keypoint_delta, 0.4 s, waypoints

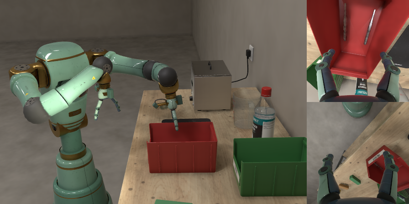R -184 468 1067, 0 100 0, 74 0 67, 83, tips 0 -50 96, 0 49 97. L 53 513 1054, 13 99 -7, -5 8 100, 79, tips 0 45 96, 0 -45 97. Camera 1562, -2 38 93, 100 5 0

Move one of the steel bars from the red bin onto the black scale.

L518615498480501506458503497t500500499i500500500
